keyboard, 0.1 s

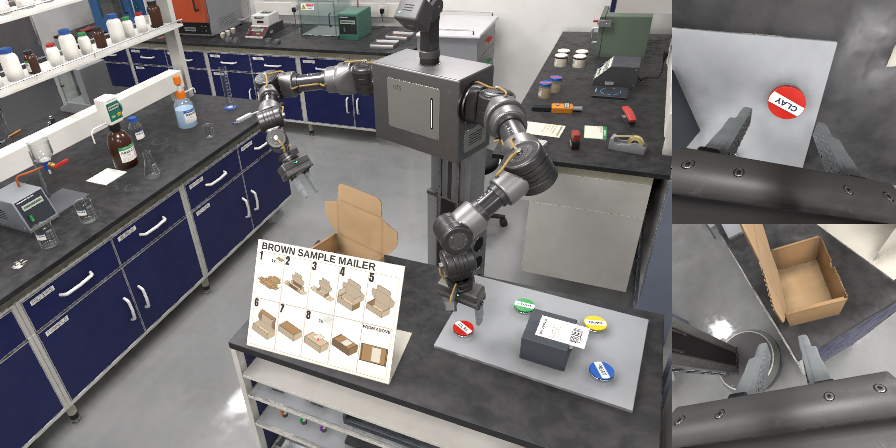R -171 917 1647, 48 71 -52, -73 0 -68, 36. L 248 1029 1116, 13 98 16, -77 1 63, 76. Base. Camera 1995, -5 54 84, 100 9 0

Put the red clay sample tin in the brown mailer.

L> d1 f7 s1 z3
